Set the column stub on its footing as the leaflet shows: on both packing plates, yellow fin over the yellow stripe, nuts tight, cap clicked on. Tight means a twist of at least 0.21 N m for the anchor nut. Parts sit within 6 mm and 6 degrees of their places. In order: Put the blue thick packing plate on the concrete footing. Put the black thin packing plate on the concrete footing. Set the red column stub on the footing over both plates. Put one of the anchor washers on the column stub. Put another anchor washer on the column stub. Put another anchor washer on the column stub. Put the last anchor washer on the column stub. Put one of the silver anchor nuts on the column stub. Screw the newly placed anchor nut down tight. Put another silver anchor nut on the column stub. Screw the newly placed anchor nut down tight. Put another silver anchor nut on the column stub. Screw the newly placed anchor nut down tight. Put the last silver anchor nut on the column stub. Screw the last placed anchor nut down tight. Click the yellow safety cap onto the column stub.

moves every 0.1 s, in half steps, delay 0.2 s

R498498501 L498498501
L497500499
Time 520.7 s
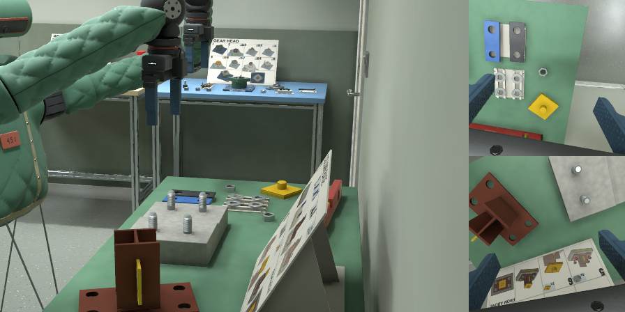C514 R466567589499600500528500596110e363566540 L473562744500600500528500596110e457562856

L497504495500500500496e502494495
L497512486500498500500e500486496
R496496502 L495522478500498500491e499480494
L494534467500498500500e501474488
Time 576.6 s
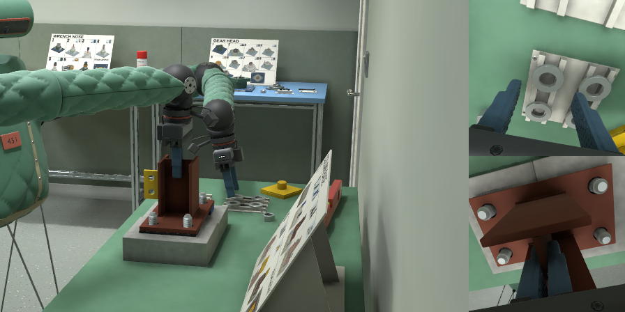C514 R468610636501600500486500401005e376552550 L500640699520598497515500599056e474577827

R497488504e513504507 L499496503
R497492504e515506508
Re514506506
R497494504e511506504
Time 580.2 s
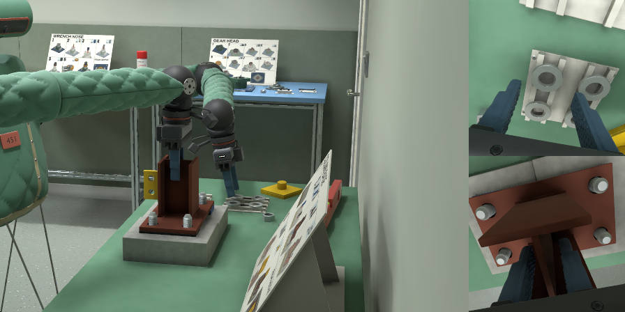C514 R467610636501600500486500401028e376553549 L501640699520598497515500599056e474578827

R498436501e505476511
R496422497e505470513
R495414496e498470510
R488416481
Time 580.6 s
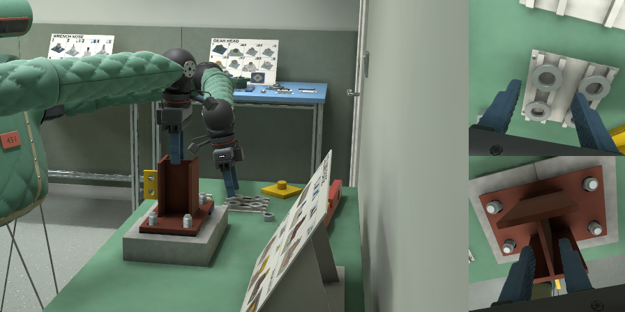C514 R468599636501600500486500401028e375549550 L501640699520598497515500599056e474578827

R482420464
R474442444
R469460426
R465476414e447516471
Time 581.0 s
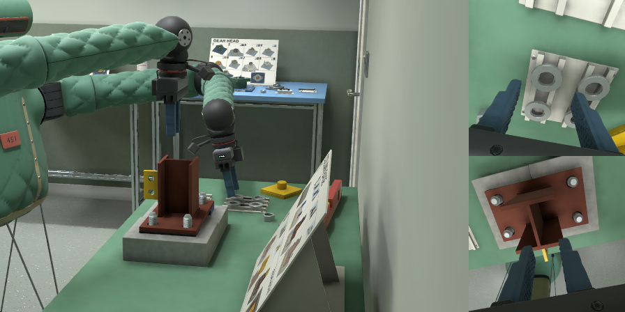C514 R465582631501600500486500401028e370543550 L501640700520598497515500599056e474578827

R460482413e443518471 L498498501
R458484414e443522471
R461486419e449524474
R464484420e451522478
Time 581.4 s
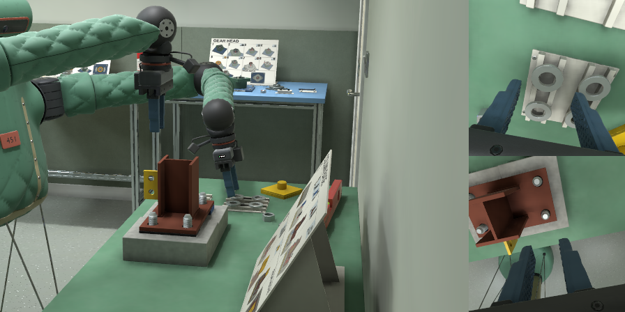C514 R457577612501600500486500401028e357546543 L500640699520598497515500599056e474578827

R465482419
R464480415
R462482416
R459484415e455518487
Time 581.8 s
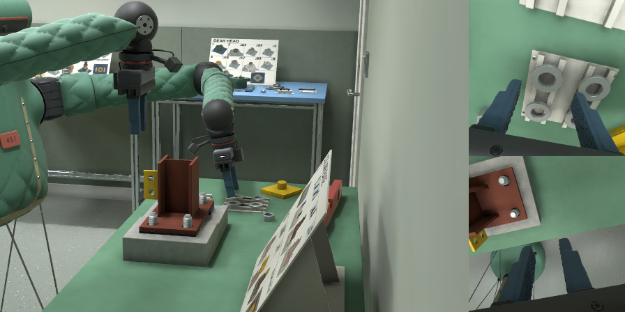C514 R450575594501600500486500401028e343551537 L500640699520598497515500599056e474578827

R461484414
R463484418
R463486422
R467488431
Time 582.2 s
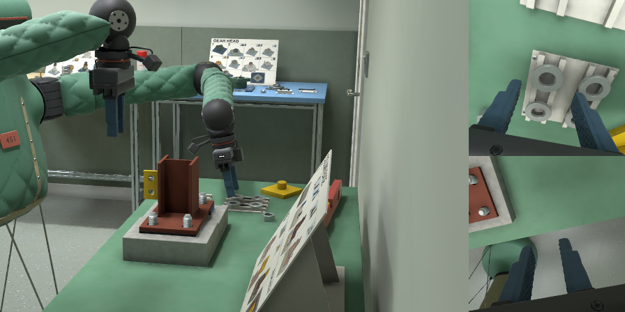C514 R442572575501600500486500401028e331556534 L500640699520598497515500599056e474578827

R472488440
R477490455
R484490468e493502499
R490492480e498496501
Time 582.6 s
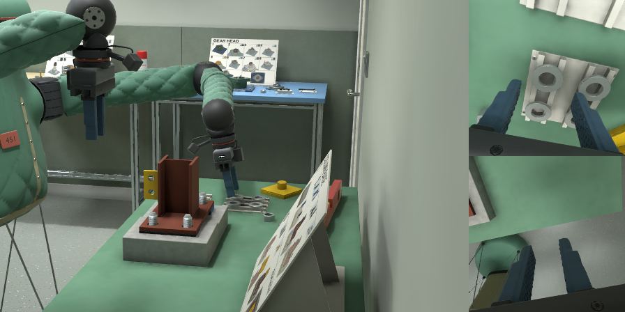C514 R436570560501600500486500401028e322561532 L500640699520598497515500599056e474578827

R494494488
hold
hold
R497496504
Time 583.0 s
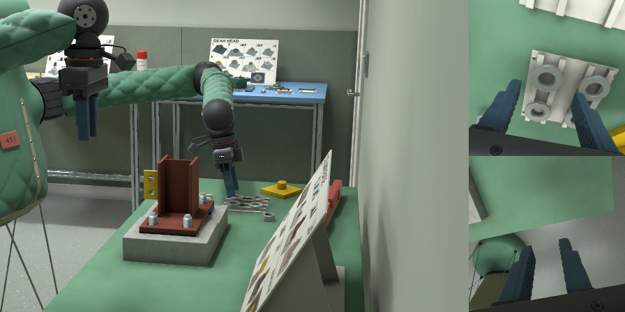C514 R434569555501600500486500401028e319561531 L500640699520598497515500599056e474578827

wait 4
R498496505
hold
hold
hold
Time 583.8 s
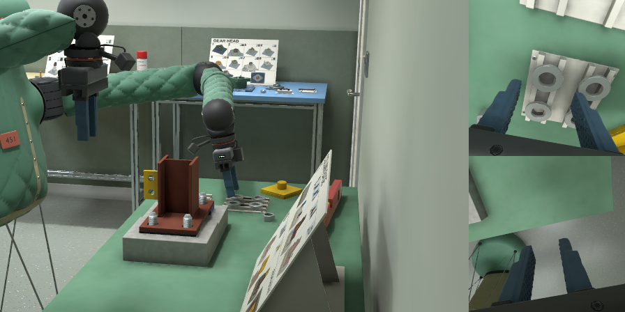C514 R434569555501600500486500401028e319561531 L500640699520598497515500599056e474578827

R499496503 L499502503500500500496
L499508503500500500494
L501516502
L501522502
L500526500
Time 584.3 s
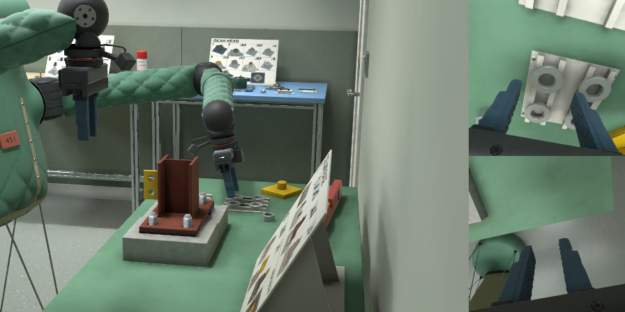C514 R434569555501600500486500401028e319561531 L501641699520598497515500599050e474578827

L498524501499500498500
L498518501
L499512503
L499506503
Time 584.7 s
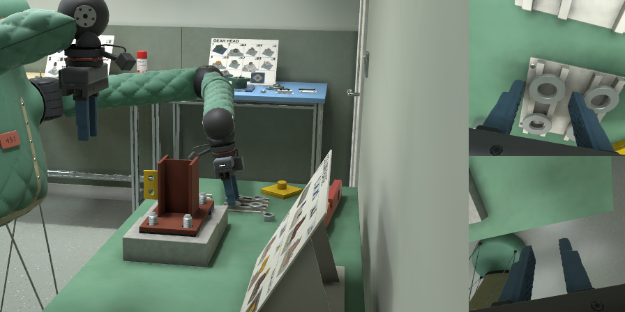C514 R434569555501600500486500401028e319561531 L501647699520598497515500599050e475581827

hold
hold
L499496503500500500496
hold
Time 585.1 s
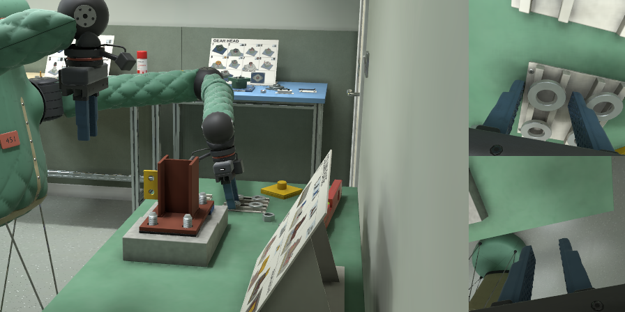C514 R434569555501600500486500401028e319561531 L501649699521598497515500599050e475582827

hold
hold
L499498503500500500460
L499498503500500500460
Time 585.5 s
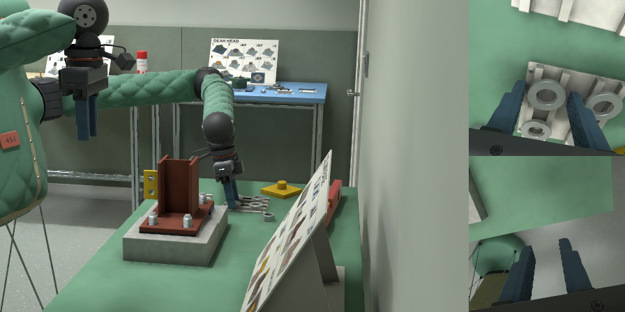C514 R434569555501600500486500401028e319561531 L501649699521598497515500599046e475582827

L499498503500498500490
L498498501500498500490
L498498501500500500490
hold
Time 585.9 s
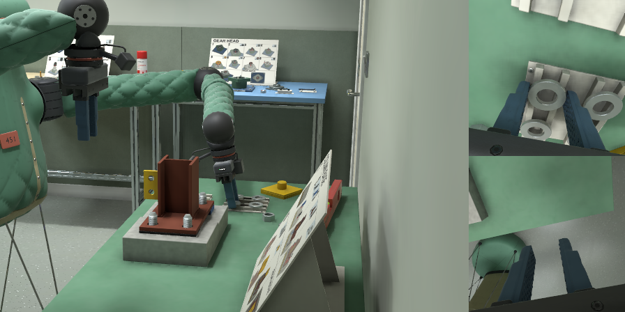C514 R434569555501600500486500401028e319561531 L501649699520598497514500599039e475582826

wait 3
L497496504
hold
L498494501
L500490500
L499482503
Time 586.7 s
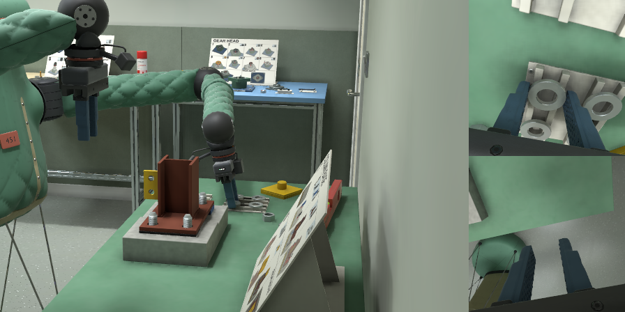C514 R434569555501600500486500401028e319561531 L501648699520598497514500599039e475582827

L499474503
L499466503500502500500
L499460503500504500500
L498452501500510500500
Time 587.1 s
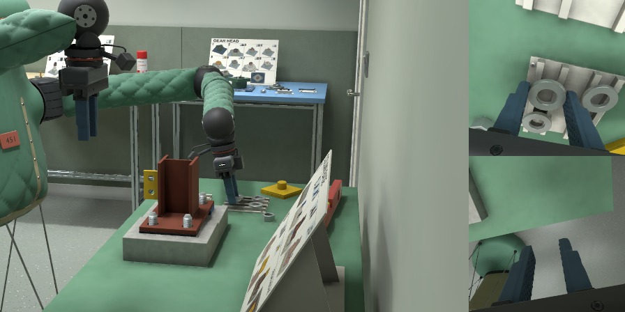C514 R434569555501600500486500401028e319561531 L501645699520598497515500599039e475581827

L498446501500516500500e499478498
L496440502500520500500e498474496
L494436501500524500500e498478496
L488438495500526500500e500482496
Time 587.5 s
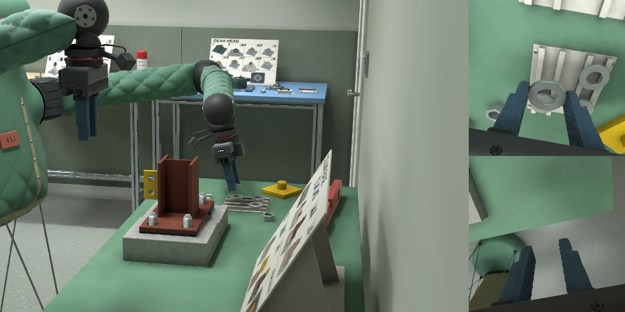C514 R434569555501600500486500401028e319561531 L501635699520598496523500597039e474576827

L482442487500526500500e503482487
L470456477500526500500e507486474
L463464467500526500500e510490470
L456476462498526501500e511494465
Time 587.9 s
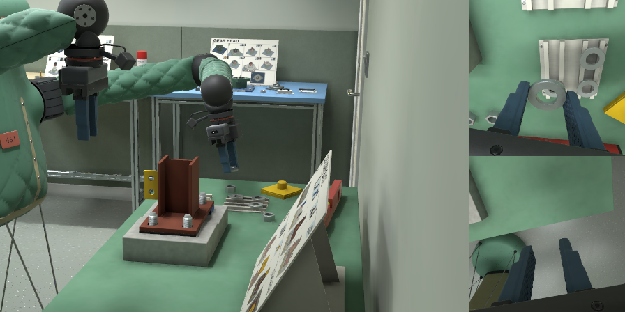C514 R434569555501600500486500401028e319561531 L498622697519598492541499591039e473571828

L451488462498526501500
L451494460500528500500
L452496459500528500500
L456496457500526500500
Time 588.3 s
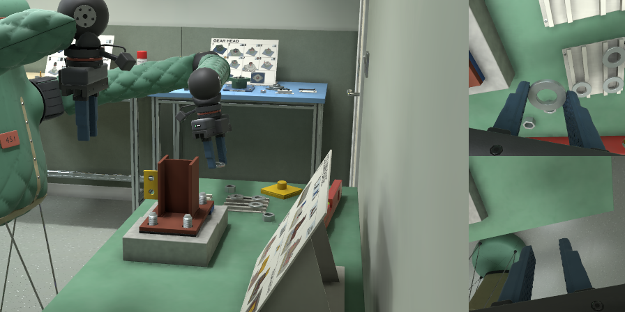C514 R434569555501600500486500401028e319561531 L488619688517598488559500581039e475568823

L457496459500526500500
L454496458498526501500
L454494458498526501500
L451494457499524498500e510498450
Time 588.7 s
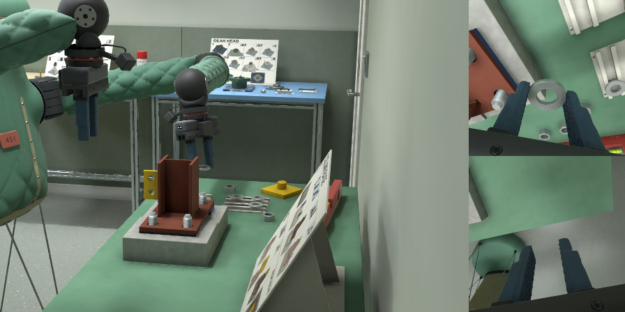C514 R434569555501600500486500401028e319561531 L479618679514598485574499568039e477568814

L452496459499520498500e509496448
L455496460500514500500
L460498462498508501500
L465500466498504501500
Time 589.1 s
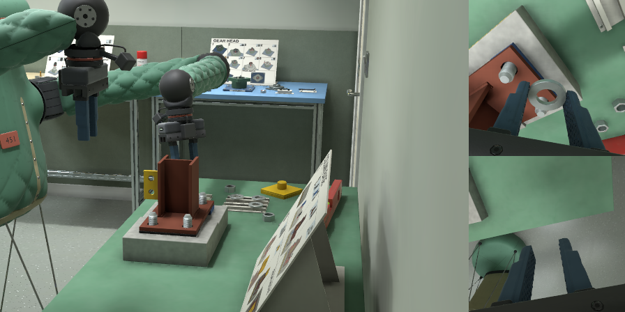C514 R434569555501600500486500401028e319561531 L469618669512598483584499555039e479567805

L472502472
L480502474
L487502480
L492500488
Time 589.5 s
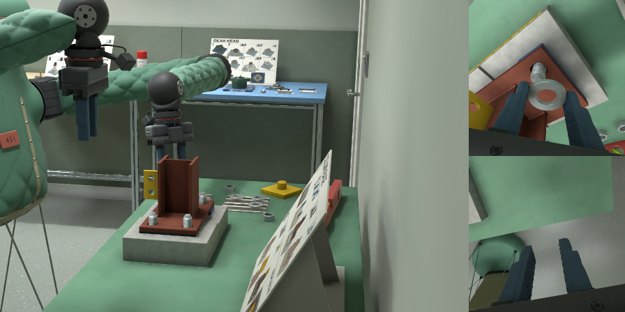C514 R434569555501600500486500401028e319561531 L463619661511598482585500552039e480567797

L495498494
hold
L496498502
hold
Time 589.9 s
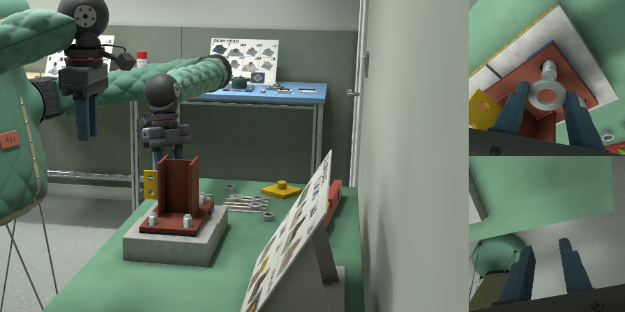C514 R434569555501600500486500401028e319561531 L461619658511598482585500552039e481568793

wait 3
L499498503
L501500502
L501502502
L501504502
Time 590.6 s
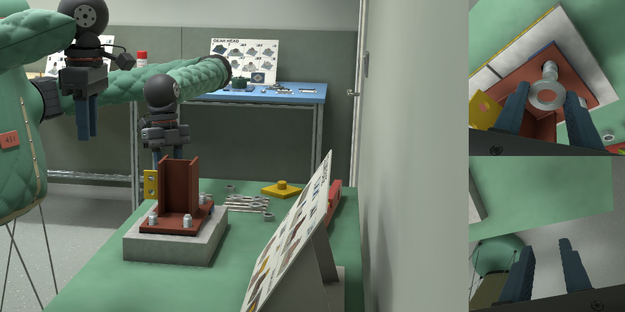C514 R434569555501600500486500401028e319561531 L461619658511598482585500552039e481568792

L501506502502500499500
L499508503
L499508503
L499508503
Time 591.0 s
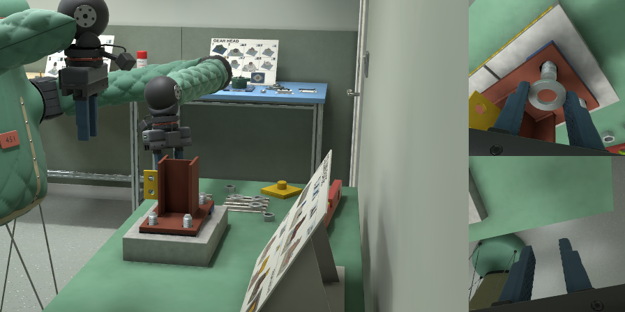C514 R434569555501600500486500401028e319561531 L462621658511598483585500552039e481568792

L499508503
L499510503
L499510503
L497508504
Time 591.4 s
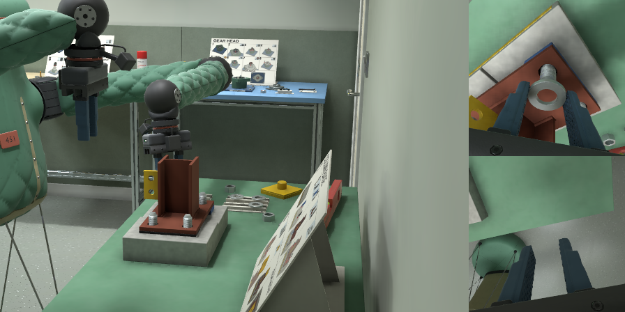C514 R434569555501600500486500401028e319561531 L462623658511598483585499552039e481570792

L497508504
L499508503
L499508503
L499508503
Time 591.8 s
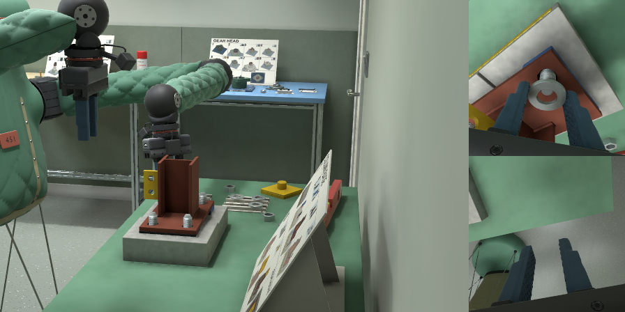C514 R434569555501600500486500401028e319561531 L462626658511598483585499552039e482571792

L497508504e501506493
L496508502
L498506501
L499506503
